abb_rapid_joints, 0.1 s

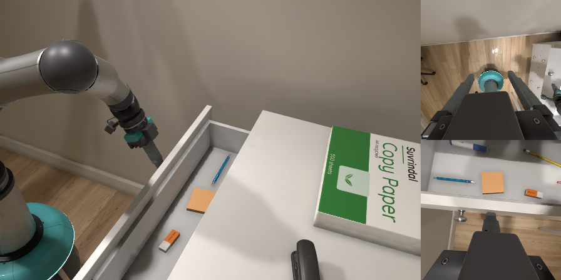R joints 15 119 -54 133 60 -61 133, 190 -490 86, 1 -45 -89, -100 -1 0, 0. L joints 121 -12 -89 24 108 -115 40, 461 -40 397, 0 0 -100, 0 -100 0, 80. Torso joints 84. Camera -414 -883 802, 70 29 -65, 40 -92 1
T_ROB_R: MoveAbsJ [15.3,118.6,-53.7,133.0,60.5,-61.1,133.0], vmax, fine, tool0;
T_ROB_R: g_MoveTo 0.0;
T_ROB_L: MoveAbsJ [120.9,-11.7,-88.6,23.6,107.9,-115.2,39.7], vmax, fine, tool0;
T_ROB_L: g_MoveTo 80.0;
Set_torso [84.2];

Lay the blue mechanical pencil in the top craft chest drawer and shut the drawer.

T_ROB_R: MoveAbsJ [15.2,119.1,-54.4,131.3,60.2,-60.2,131.6], vmax, fine, tool0;
T_ROB_L: MoveAbsJ [120.9,-11.8,-88.6,23.4,107.8,-115.2,39.6], vmax, fine, tool0;
